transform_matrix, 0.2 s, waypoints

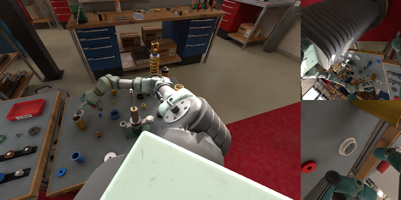R 639 -323 798, 61 43 -67, 55 38 74, 71, tips 0 29 103, 44 25 146, -44 26 147. L 334 379 1105, -37 -56 -74, 40 62 -68, 142, tips 0 82 147, 71 -41 147, -71 -41 147. Base. Head -63 47. Camera 62 -71 1372, 31 -61 -73, -89 -46 0
right matrix: -0.572 0.552 0.607 0.639 0.820 0.381 0.426 -0.323 0.004 0.741 -0.671 0.798; gripper: 0.071; thumb: 0.000 0.029 0.103; index: 0.044 0.025 0.146; middle: -0.044 0.026 0.147
left matrix: -0.835 0.405 -0.373 0.334 0.551 0.615 -0.564 0.379 0.002 -0.676 -0.737 1.105; gripper: 0.142; thumb: 0.000 0.082 0.147; index: 0.071 -0.041 0.147; middle: -0.071 -0.041 0.147
base: 0.000 0.000 0.000
head: -1.093 0.815

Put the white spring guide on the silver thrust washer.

right matrix: -0.572 0.552 0.607 0.658 0.820 0.381 0.426 -0.308 0.004 0.741 -0.671 0.772; index: 0.045 0.025 0.147; middle: -0.044 0.025 0.147
left matrix: -0.835 0.405 -0.374 0.334 0.551 0.616 -0.564 0.379 0.002 -0.676 -0.737 1.105
